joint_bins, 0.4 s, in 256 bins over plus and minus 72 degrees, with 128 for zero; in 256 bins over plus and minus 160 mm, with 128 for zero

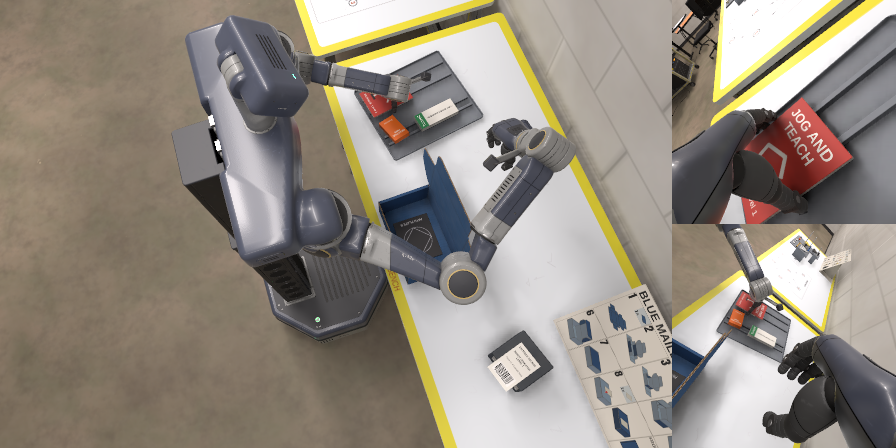R joints 34 85 -59 70 104 -96 -51, 525 -131 1215, 0 -2 -100, 0 100 -2, 49, tips 15 14 124, 21 77 125, 4 78 126, -12 79 122, -30 92 108. L joints 62 36 -96 80 7 -97 123, 415 337 822, 1 -4 -100, 8 -100 4, 96, tips 13 -5 127, 23 -126 114, 4 -121 122, -14 -125 114, -35 -118 91. Torso joints 702. Base. Camera 108 -586 2353, 0 34 -94, 95 -29 -10

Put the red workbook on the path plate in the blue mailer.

128 128 128 128 128 128 128 131 128 128 128 128 128 128 128 128 128 128 128 128 128 128 128 128 129 129 131 128 125 127 236 128 128 128 128 128 128 128 128 128 128 128 128 128 128 128 128 128 128 128
